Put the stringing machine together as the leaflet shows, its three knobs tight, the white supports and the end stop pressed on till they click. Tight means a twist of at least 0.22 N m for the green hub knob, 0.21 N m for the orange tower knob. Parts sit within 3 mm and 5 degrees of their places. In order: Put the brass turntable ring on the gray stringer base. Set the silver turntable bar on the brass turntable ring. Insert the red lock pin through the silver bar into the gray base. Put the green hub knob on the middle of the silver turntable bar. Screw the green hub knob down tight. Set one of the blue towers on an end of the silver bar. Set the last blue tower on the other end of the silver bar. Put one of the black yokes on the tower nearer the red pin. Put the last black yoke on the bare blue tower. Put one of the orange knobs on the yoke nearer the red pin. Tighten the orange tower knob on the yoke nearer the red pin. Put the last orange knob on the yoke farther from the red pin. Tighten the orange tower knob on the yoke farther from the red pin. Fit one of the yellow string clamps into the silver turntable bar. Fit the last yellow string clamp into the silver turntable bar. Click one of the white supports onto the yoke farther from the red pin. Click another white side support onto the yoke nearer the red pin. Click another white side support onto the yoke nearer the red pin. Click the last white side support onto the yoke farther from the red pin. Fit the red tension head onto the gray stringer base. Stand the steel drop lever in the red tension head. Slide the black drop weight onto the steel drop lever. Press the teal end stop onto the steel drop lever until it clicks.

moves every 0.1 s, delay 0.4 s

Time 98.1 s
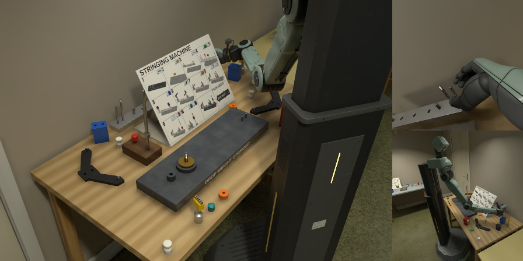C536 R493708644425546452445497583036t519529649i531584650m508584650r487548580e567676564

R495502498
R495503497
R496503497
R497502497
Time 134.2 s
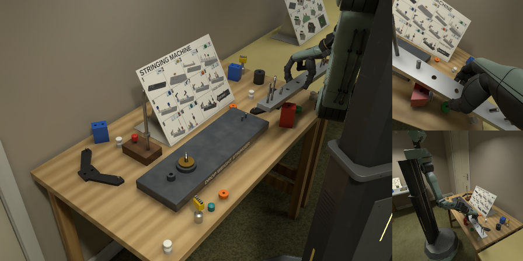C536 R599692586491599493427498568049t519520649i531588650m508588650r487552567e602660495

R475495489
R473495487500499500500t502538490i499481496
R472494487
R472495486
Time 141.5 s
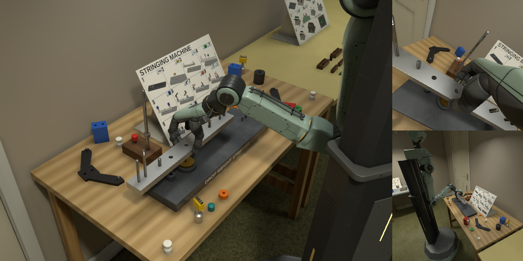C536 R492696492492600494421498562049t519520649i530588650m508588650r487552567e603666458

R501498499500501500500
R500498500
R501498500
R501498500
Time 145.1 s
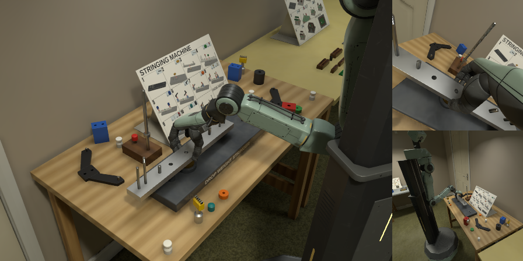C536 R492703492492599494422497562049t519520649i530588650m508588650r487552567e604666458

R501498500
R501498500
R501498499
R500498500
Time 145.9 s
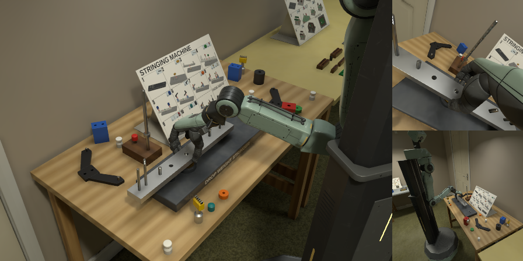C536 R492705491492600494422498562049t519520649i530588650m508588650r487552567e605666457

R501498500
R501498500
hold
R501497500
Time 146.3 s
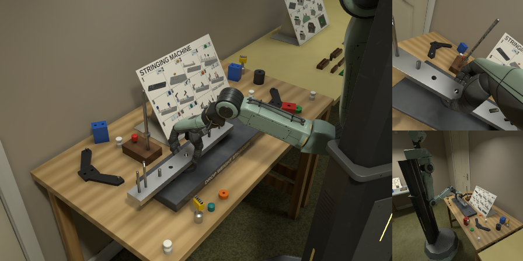C536 R492706491492600494422497562049t519520649i530588650m508588650r487552567e605666457

R501498500
R501498500
R501499500
R501500499
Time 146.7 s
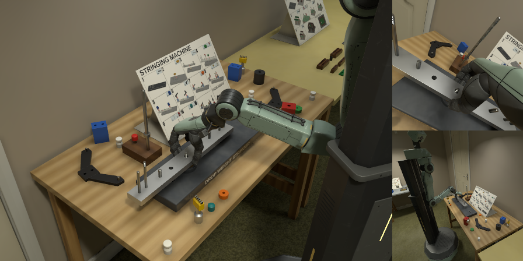C536 R492707491492600494422498562049t519520649i530588650m508588650r487552567e605666457

R501501499
hold
R501495500
hold
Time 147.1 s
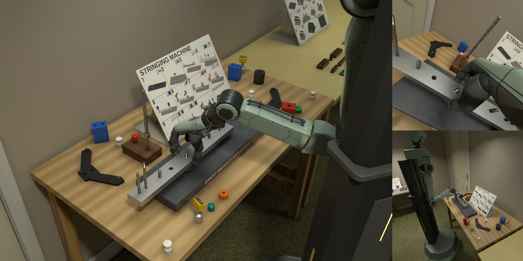C536 R492708492492599494422498562049t519520649i530588650m508588650r487552567e605665457

hold
hold
hold
hold
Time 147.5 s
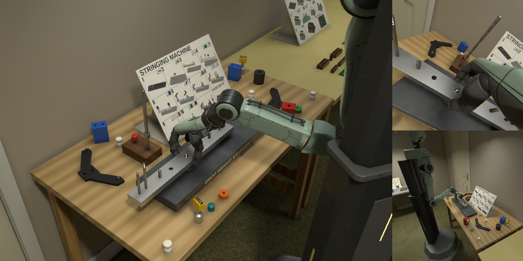C536 R492708491493600494422498562049t519520649i530588650m508588650r487552567e605666457

R500496500
hold
R500497500
R500498500500499500500
hold
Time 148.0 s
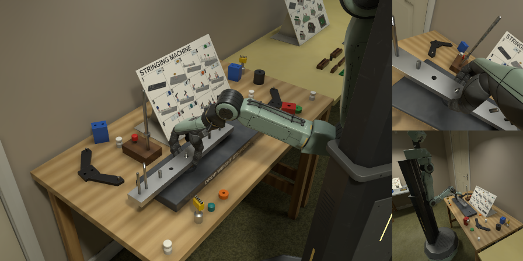C536 R492707491492600494422498562049t519520649i530588650m508588650r487552567e605666457

R501498500
hold
hold
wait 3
R501495500
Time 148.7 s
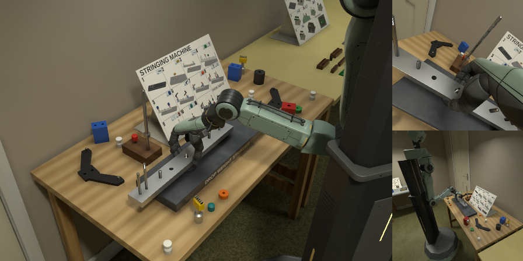C536 R492708491493600494421498562049t519520649i530588650m508588650r487552567e605666457

hold
hold
hold
R501495500500500500500
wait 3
R501499500t501527494i499487497m500488496
Rt500508499i500496499m500496499
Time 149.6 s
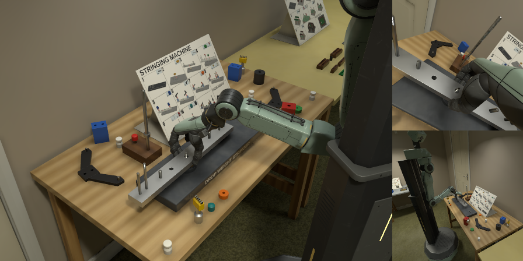C536 R492707491493600494421499562049t519520649i530588650m508588650r487552567e605666457

Rt500499500i500501500m500501500
hold
Ri499500500
Rt500500499i500501500m500501500
Rt500498500i500503500m500503500
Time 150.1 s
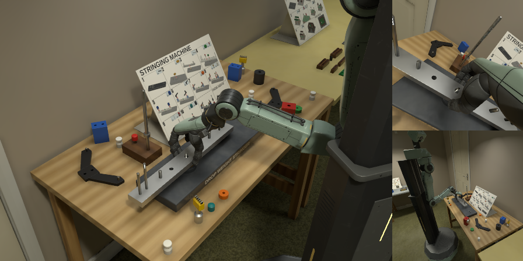C536 R492707491493600494421498562051t519519649i531589650m508590650r487552567e605666457

Rt500495500i500507500m500507500r500498504
Rt500494500i500509499m500509499r500499506
Rt500496500i500506500r500499506
Rt500499500m500502500r500499506
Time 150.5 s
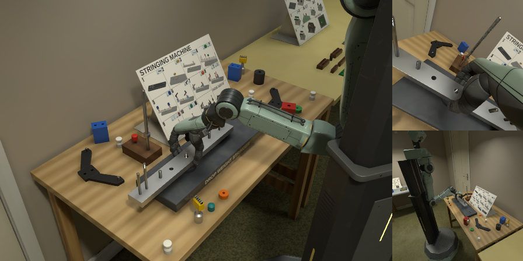C536 R492707491493600494421498562056t519517648i530592650m508592650r487552567e605666457

Rr500498505
Rr500498504
Rt501501500r500499503
hold
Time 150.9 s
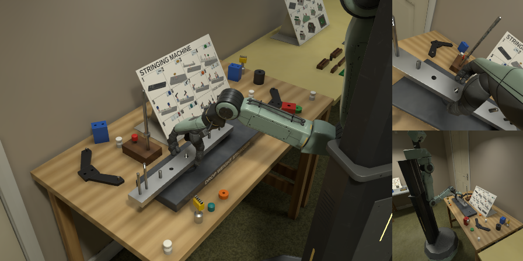C536 R492707491493600494421498562069t519511649i530600650m508600650r487550574e605666457

R499501500
R499500500500500501500
R500496500
R501493500
R500490500
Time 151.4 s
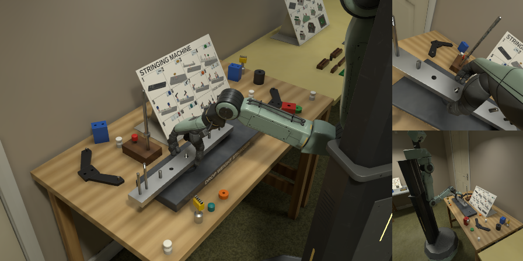C536 R492707491493600494421498562068t519512649i530600650m508600650r487548580e605666457

R500487500
R500484500
R500483500
R500482500
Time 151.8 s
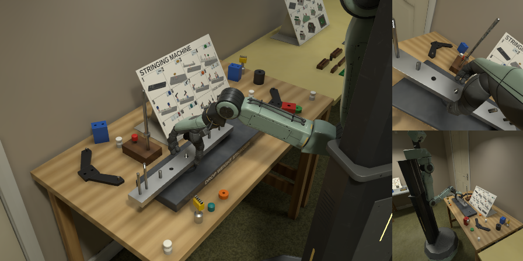C536 R492706491492599494421498562068t520512649i530600650m508600650r487548580e605666457

R500482499
R500484500
R499487501
R499490501
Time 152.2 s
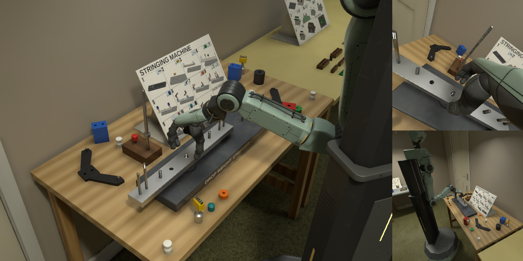C536 R492699491492599494421497562068t520512649i530600650m508600650r487548580e604666458

R500492500
hold
hold
hold
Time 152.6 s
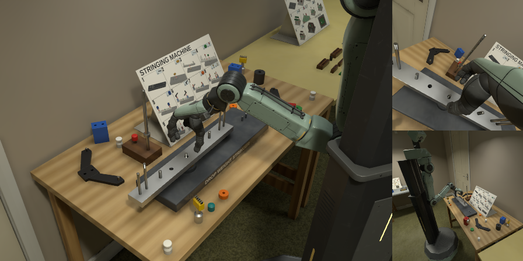C536 R492693491492599494421497562068t520512649i530600650m508600650r487548580e601666458

hold
hold
R499500501
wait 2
R500501500m500499500
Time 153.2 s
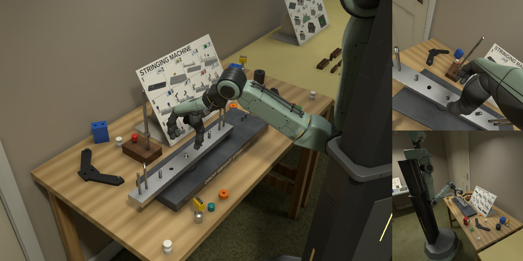C536 R492691491492599494421498562068t520512649i530600650m508600650r487548580e601666459

R497501499501501500500t500504500i500497500m500496500
R493501499501502499500t500508500i500493500m500493500
R486501499502503498500t500510500i500491500m500490500
R479502497503505497500t500511500i500490500m500495500
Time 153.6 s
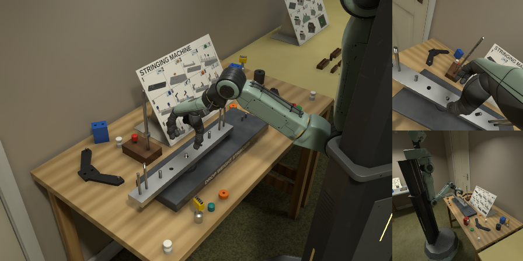C536 R492691492492599494421498562068t520512649i530600650m508600650r487548580e600666459

R473503497505507495500t500503500i500494500m500495500
R468503497506508494500t500502500i500496500m500496500
R465503495506509494500m500498500
R463504495506509494500t500510499i500494499m500496499r500500498
